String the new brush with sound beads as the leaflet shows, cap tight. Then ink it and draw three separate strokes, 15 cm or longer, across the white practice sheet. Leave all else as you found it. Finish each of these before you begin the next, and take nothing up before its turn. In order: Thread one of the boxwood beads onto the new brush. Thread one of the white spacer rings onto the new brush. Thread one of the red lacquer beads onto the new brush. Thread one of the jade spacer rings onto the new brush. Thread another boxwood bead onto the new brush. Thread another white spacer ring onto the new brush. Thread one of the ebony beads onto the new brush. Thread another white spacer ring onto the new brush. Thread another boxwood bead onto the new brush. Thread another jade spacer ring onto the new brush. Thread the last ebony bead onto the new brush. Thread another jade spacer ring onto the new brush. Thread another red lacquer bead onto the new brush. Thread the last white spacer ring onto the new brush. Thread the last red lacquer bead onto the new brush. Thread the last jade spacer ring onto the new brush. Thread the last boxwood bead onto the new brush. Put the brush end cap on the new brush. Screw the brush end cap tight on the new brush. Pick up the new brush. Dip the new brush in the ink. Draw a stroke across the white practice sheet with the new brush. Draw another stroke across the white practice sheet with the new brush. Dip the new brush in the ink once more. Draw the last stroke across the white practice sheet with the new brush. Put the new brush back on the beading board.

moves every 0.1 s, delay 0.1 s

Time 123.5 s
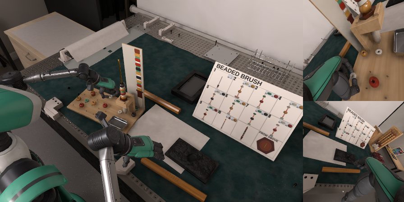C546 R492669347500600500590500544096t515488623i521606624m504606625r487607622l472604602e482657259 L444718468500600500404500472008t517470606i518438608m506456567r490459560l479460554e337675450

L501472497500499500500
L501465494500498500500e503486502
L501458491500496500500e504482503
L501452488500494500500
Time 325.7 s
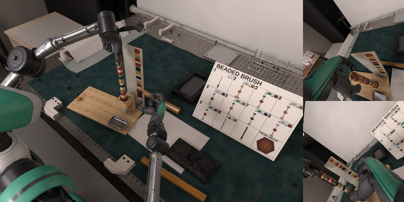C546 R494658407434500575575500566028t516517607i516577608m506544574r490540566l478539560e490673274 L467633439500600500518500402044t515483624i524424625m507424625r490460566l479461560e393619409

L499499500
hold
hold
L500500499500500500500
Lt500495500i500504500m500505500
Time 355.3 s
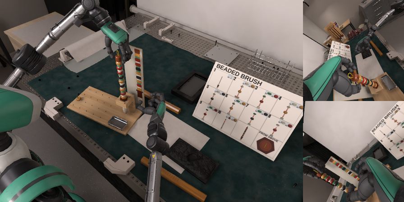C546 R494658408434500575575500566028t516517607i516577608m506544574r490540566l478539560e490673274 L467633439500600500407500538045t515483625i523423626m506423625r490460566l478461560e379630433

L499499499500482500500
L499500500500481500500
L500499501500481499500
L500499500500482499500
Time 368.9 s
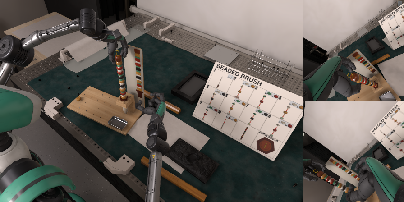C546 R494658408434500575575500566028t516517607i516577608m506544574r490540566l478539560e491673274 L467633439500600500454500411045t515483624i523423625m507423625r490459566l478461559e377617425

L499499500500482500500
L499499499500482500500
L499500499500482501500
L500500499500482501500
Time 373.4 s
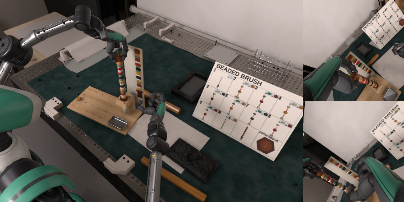C546 R494658408434500575575500566028t516517607i516577608m506544574r490540566l478539560e490673274 L467633439500600500416500445017t515471624i524438625m506439625r490458556l478458551e370622433

L499499500500518500500
L499499499499518500500
L499499499499518500500
L500499500500519500500
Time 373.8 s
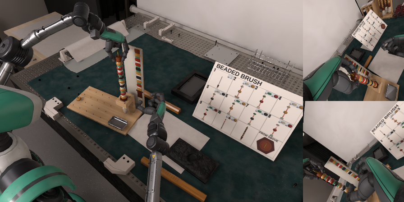C546 R494658408434500575575500566028t516517607i516577608m506544574r490540566l478539560e491673274 L467633439500600500406500466017t515471624i524438625m506439625r490458556l478458551e369625436

L500499500500519500500
L500499499500518500500
L499499499500518500500
L499499500500519500500
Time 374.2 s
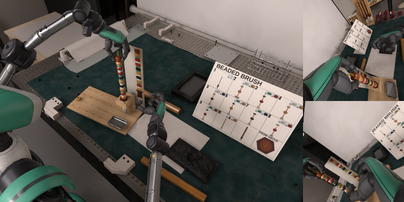C546 R494658408434500575575500566028t516517607i516577608m506544574r490540566l478539560e491673274 L467633439500600500400500492017t515471624i524438626m506439625r490458556l478458551e371628437

L500499500500519500500
L500500500499518500500e508502497
L500499500499518500500
L499499500500518500500
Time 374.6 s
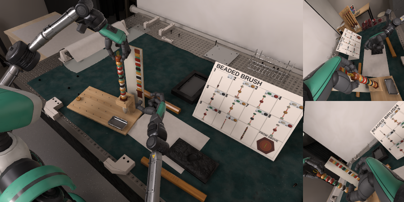C546 R494658408434500575575500566028t516517607i516577608m506544574r490540566l478539560e491673274 L467634439500600500402500519017t515471624i524438625m506439625r490458556l478458551e375629436

L499499499500519500500
L499499498500519500500
L499499499500519500500
L499499499500516500500
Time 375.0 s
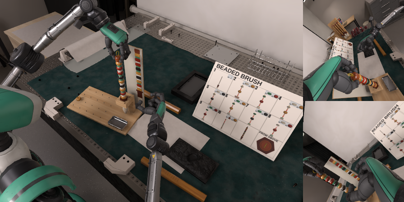C546 R494658408434500575575500566028t516517607i516577608m506544574r490540566l478539560e491673274 L467633439500600500410500544017t515471624i524438626m506439625r490458556l478458551e381630432

L499499499500512500500
L500498499500508500500
hold
hold
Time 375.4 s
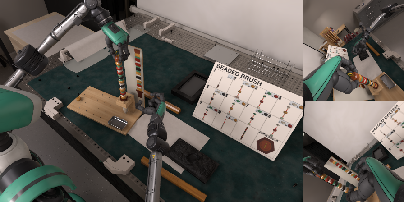C546 R494658408434500575575500566028t516517607i516577608m506544574r490540566l478539560e491673274 L467633439500600499419501558017t515471624i524438626m506438625r490458556l478458551e385629428

hold
L498499500i498514495r500499499
hold
Lt501488497i499507498m500505498
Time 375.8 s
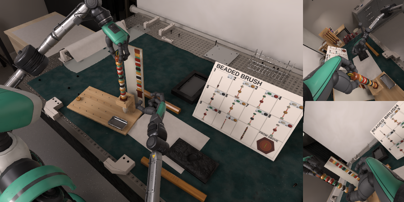C546 R494658408434500575575500566028t516517607i516577608m506544574r490540566l478539560e491673274 L467633439500600499419501558017t515471624i524438625m506439625r490457556l478458551e385629429

Lt501500500i499500500m500501500r500501500
Lt500501500i499499500m500499500
Lt500501500i500498500m500498500
Lt500501500i500498500m500498500
Lt500502500i500497500m500497500
Lt500508500i500491500m500491500r500502502l501502502
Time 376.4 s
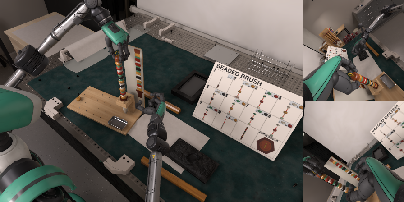C546 R494658408434500575575500566028t516517607i516577608m506544574r490540566l478539560e491673274 L467633439500600499419501558024t515474624i524435626m506435625r490458556l478458551e385629429

Lt500510500i500489500m500489500r500501506l500501503
Lt500507500r500501506l500502506
hold
Lm501498500r500500502l500500502
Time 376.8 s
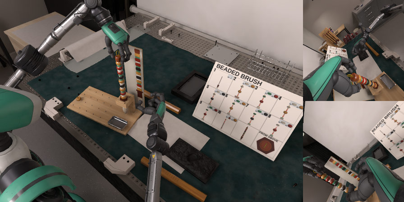C546 R494658408434500575575500566028t516517607i516577608m506544574r490540566l478539560e491673274 L467633439500600499419501558043t515483624i524424626m506425625r490460562l478461557e385629429

Lr500500502l500500502
L500500500501498500500r500500502
L500500500501495500500r500500502
L500500500500490500500r500500502l501500501
L500500500499485500500
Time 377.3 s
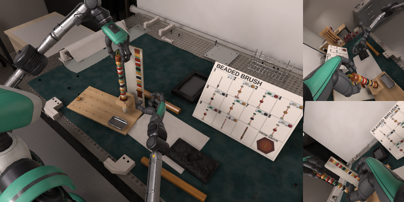C546 R494658408434500575575500566028t516517607i516577608m506544574r490540566l478539560e491673274 L467633439500600500416500554044t515483624i524424626m507424625r490460565l478461559e382630431

L500500500500482500500
L499499500500482500500e482498510
L499499500500482500500
L499499500500481500500
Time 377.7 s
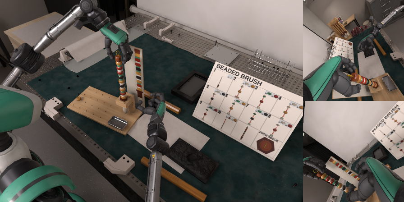C546 R494658408434500575575500566028t516517607i516577608m506544574r490540566l478539560e491673274 L467633439500600500404500529044t515483624i524424626m507424625r490460566l479461559e376630435

L500500500500481499500
L501499500500482499500
L500499500500482500500
L500499500500482500500
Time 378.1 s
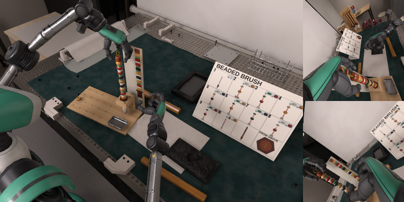C546 R494658408434500575575500566028t516517607i516577608m506544574r490540566l478539560e490673274 L467633439500600500400500505044t515483624i524424626m507424625r490460566l479461559e372628437

L499500500500481500500e492491499
L499500500500481500500
L499499499500482500500
L499499499500482500500
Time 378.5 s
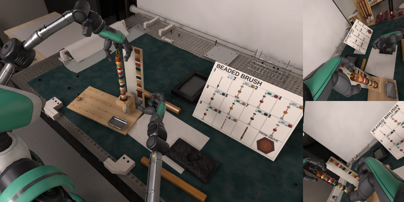C546 R494658408434500575575500566028t516517607i516577608m506544574r490540566l478539560e490673274 L467634439500600500402500479044t515483624i524424626m507424625r490460566l479461559e369625436

L500500500500482500500
L500500500501481500500
L500499500501481500500
L500499499500482500500
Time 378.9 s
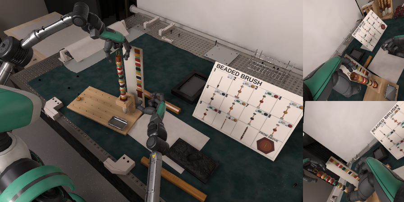C546 R494658408434500575575500566028t516517607i516577608m506544574r490540566l478539560e490673274 L467634439500600500412500453044t515483624i524424626m507424625r490460566l479461559e369622434

L500499499500482500500e504490491
L500500500500482501500e505490490
L500499500500482500500e507491489
L500499500500481500500e508493490
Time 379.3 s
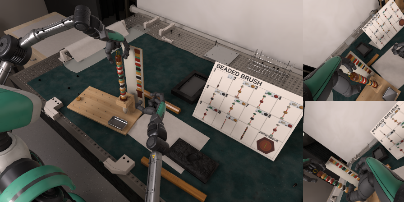C546 R494658408434500575575500566028t516517607i516577608m506544574r490540566l478539560e490673274 L467633439500600500427500432044t515483624i524424626m507424625r490460566l479461559e371619430

L500500499500481500500e509494489
L500498499500482500500
L499501500501482501500
L500499500501482501500
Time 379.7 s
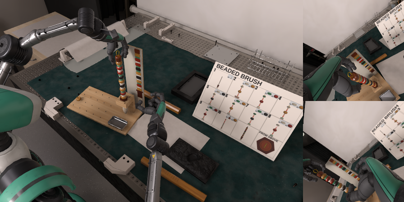C546 R494658408434500575575500566028t516517607i516577608m506544574r490540566l478539560e491673274 L467633439501600499447500415044t515483624i524424626m507424625r490460566l479461559e375616426

L500500500500481500500
L500500500500481500500
L500499500500482500500
L500499500500482500500
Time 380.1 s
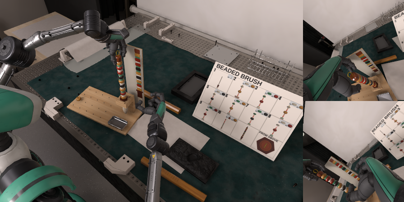C546 R494658408434500575575500566028t516517607i516577608m506544574r490540566l478539560e491673274 L467634439500600500472500404044t515483624i524424626m507424625r490460566l479461559e381616421

L500499500500482500500
L500500500500481501500
L500500500500481501500
L500500500500482500500
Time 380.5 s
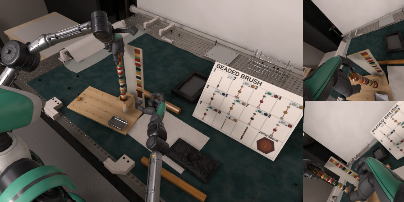C546 R494658408434500575575500566028t516517607i516577608m506544574r490540566l478539560e491673274 L467633439500600500502500400044t515483624i524424626m507424625r490460566l479461559e388617414

L500500500501484500500
L499500500501487500500
L499500500500492501500
hold
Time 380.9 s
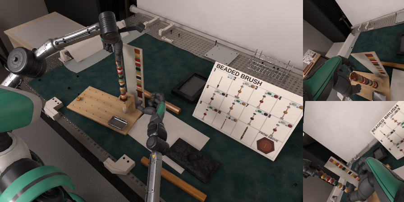C546 R494658407434500575575500566028t516517607i516577608m506544574r490540566l478539560e491673274 L467633439500600500520500402044t515483624i524424626m507424625r490460566l479461559e394619408

L500500500500499500500
hold
hold
Lt500495500i500506500m500505500
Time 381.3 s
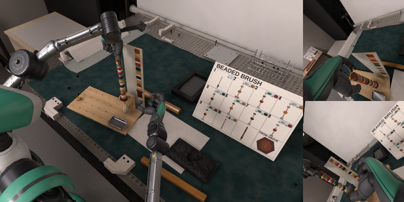C546 R494658408434500575575500566028t516517607i516577608m506544574r490540566l478539560e491673274 L467633439500600500521500402044t515483624i524424626m507424625r490460566l479461559e395619407

hold
Lt500495500i500507500m500505500
Lt500496500i500507500m500505500
Lt500496500i500507500m500505500
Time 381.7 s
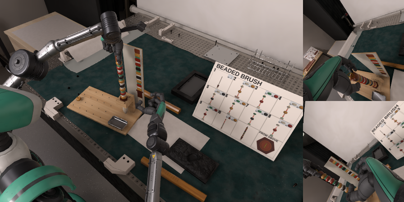C546 R494658408434500575575500566028t516517607i516577608m506544574r490540566l478539560e491673274 L467633439500600500521500402031t515477624i524432626m507430625r490460566l479461559e395619407

Lt500496500i500507500m500505500
Lt500495500i500507500m500505500
Lt500495500i500507500m500505500
Lt500498500i499502499m500505500
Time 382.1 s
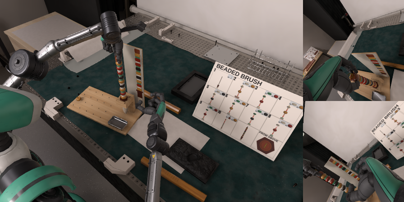C546 R494658408434500575575500566028t516517607i516577608m506544574r490540566l478539560e491673274 L467633439500600500521500402021t515473625i525439626m507436626r490460566l479461559e394619407

Li499504499m500501500
Lt501486496i498508497m499505497r500500499l500500499
Lt502474491i498514495m499510495r500500497l500500497
Lt504467487i497517493m499514493
Lt503469488r500500497l501500497
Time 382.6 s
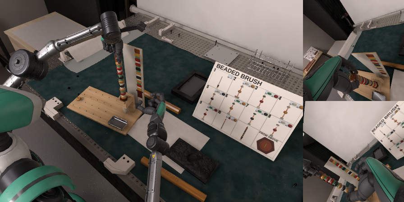C546 R494658408434500575575500566028t516517607i516577608m506544574r490540566l478539560e491673274 L467633439500600500521500402017t515471624i525441626m506437625r490460563l479461557e395619407

L499499500500502500500i496517493m499515493r500500497
L499499499500506500500r500500497l500499498e491493506
L499499500500510500500r500500497l500500498
L499499500500515500500
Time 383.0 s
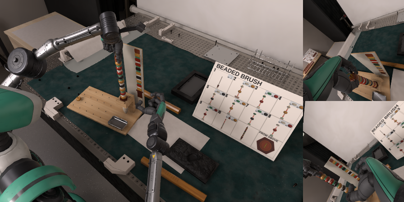C546 R494658407434500575575500566028t516517607i516577608m506544574r490540566l478539560e490673274 L467633439500600500514500401016t515471624i524442625m505438625r490460560l479460554e391617410

L499499500500518500500i497516494r500499497l500499498
L499499499500519500500
L499499499500518500500
L500499500500518500500r499499499l500499499
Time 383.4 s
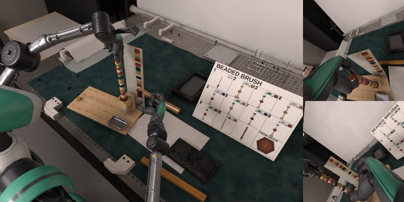C546 R494658408434500575575500566028t516517607i516577608m506544574r490540566l478539560e491673274 L467633439500600501488501401015t515471624i525443625m505438625r490459557l479459552e384615417

L500499500499519500500
L500500500499519500500
L499500500500518499500m501515493r500499499
L499500500500518499500
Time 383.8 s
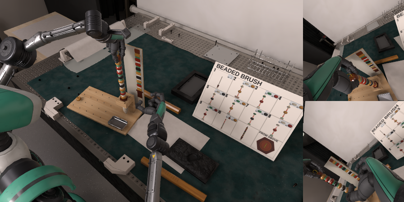C546 R494658408434500575575500566028t516517607i516577608m506544574r490540566l478539560e491673274 L467633439500600501462500407015t515471624i525443625m505437625r490458557l478458551e378616424

L499500500499519500500
L500500500499519500500
L500500500500519500500
L500500500500518500500
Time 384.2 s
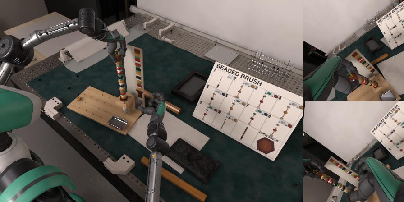C546 R494658408434500575575500566028t516517607i516577608m506544574r490540566l478539560e491673274 L467634439500600500436500423015t515471624i525443625m506437625r490458556l478458551e374619429

L499500500500518500500
L499500500500518500500
L499500500500519500500
L500500500500519500500
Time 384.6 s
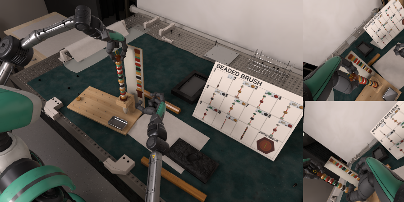C546 R494658407434500575575500566028t516517607i516577608m506544574r490540566l478539560e491673274 L467634439500600501418500443015t515471624i525443625m506437625r490458556l478458551e371622433

L500500500499518500500
L500499499499518500500
L500500499500518500500
L500500500500519500500
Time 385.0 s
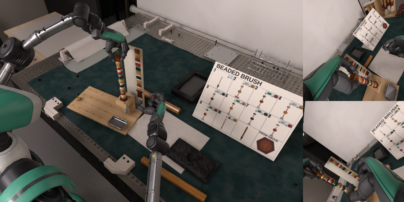C546 R494658408434500575575500566028t516517607i516577608m506544574r490540566l478539560e491673274 L467634439500600500407500463015t515471624i525443625m506437625r490458556l478458551e370625436

L500500500500519500500
L500500500500518500500
L500500500500518500500
L499500500499519500500
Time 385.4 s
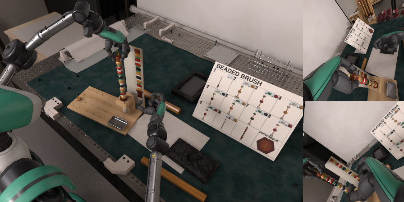C546 R494658407434500575575500566028t516517607i516577608m506544574r490540566l478539560e491673274 L467634439500600500401500489015t515471624i525443625m506437625r490458556l478458551e371628437

L499500500499519500500
L499500500500518500500
L499500499500518500500e506501498
L500500499500519500500
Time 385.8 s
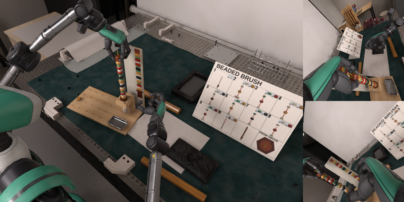C546 R494658408434500575575500566028t516517607i516577608m506544574r490540566l478539560e490673274 L467634439500600500401500515015t515471624i525443625m506437625r490458556l478458551e374631437

L500500500500519500500t504469488
L500501500500518500500
L500500500500518500500
L500500500500518500500
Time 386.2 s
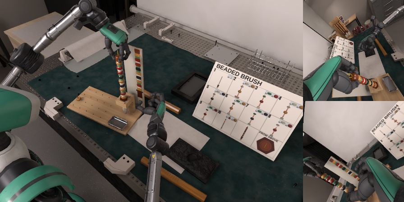C546 R494658408434500575575500566028t516517607i516577608m506544574r490540566l478539560e490673274 L467634439500600500409500541015t515471624i525443625m506437625r490458556l478458551e379631434

L500500500500517500500
L500500500500513500500
L500500500500508500500
hold
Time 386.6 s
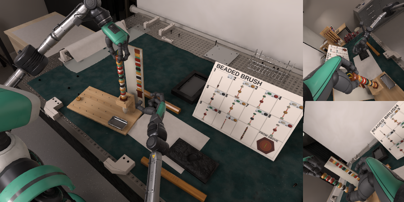C546 R494658407434500575575500566028t516517607i516577608m506544574r490540566l478539560e490673274 L467634439500600500419501558015t515471624i525443625m506437625r490458556l478458551e384630429

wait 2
Lt502484495i498508497m500508497
Lt501500500i500501500m500501500
Lt500501500i500499500m500499500
L500501500t500501500i500498500m500498500
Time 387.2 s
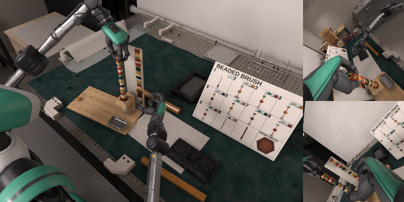C546 R494658407434500575575500566028t516517607i516577608m506544574r490540566l478539560e490673274 L467634439500600500419500558019t515473624i525442626m507436625r490458556l478458551e385630429

Lt500501500i500498500m500498500
Lt500502500i500497500m500498500
Lt500507500i499488500m500492500r500500503l500502502
Lt500511500i499483500m500488500r500501504l501502503
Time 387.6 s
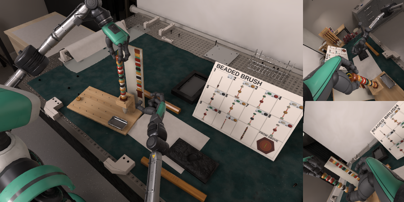C546 R494658408434500575575500566028t516517607i516577608m506544574r490540566l478539560e490673274 L467634439500600500419500558023t515475624i525439626m507434625r490458556l478458551e385630429

Lt500508500m500491500r500503504l501502506
Lt500503500m500496500r500501505
Lr500501505
Li499500500r500499503l500500502
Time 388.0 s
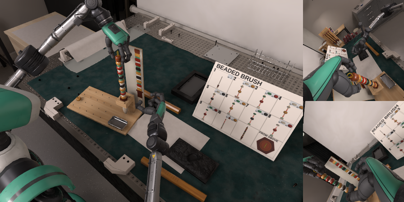C546 R494658408434500575575500566028t516517607i516577608m506544574r490540566l478539560e490673274 L467634439500600500419500558045t515483624i524423626m507423625r490460563l479461557e385630429

L500499500500498500500r500500502l500500502
L500499500500495500500r500500502
L499499500500490500500e489499508
L499499500500485500500e483499512
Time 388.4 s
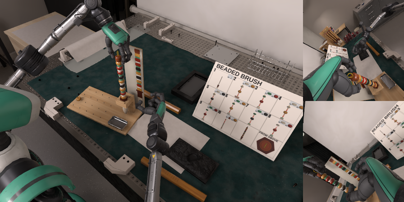C546 R494658407434500575575500566028t516517607i516577608m506544574r490540566l478539560e490673274 L467634439500600500415500552044t515483624i524424626m507423625r490460566l479461559e382630431

L499500500500482500500
L500496499500482499500
L499501499500482500500
L500499500500482500500
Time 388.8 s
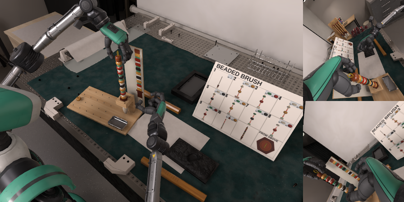C546 R493658407434500575575500566028t516517607i516577608m506544574r490540566l478539560e490673274 L467634439500600500405500532044t515483624i523424626m507423625r490460566l479461559e376630436

L500499500500481500500
L500500500500481500500
L500499500500482500500e490493500
L500500500500482500500
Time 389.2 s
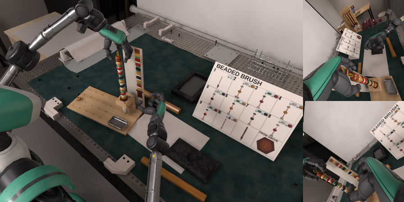C546 R494658408434500575575500566028t516517607i516577608m506544574r490540566l478539560e490673274 L467634439500600500400500505044t515483624i523424626m507423625r490460566l479461559e372628437

L500500500500481500500
L500499500500481500500
L500499499501482500500
L500499499501482500500
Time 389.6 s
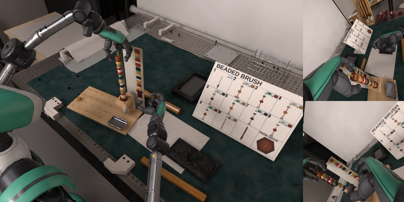C546 R494658408434500575575500566028t516517607i516577608m506544574r490540566l478539560e491673274 L467634439500600499402500478044t515483624i523424626m507423625r490460566l479461559e370626436

L500499500500482500500
L500500500500482500500
L500500500500481500500
L500500500500481500500e501490492
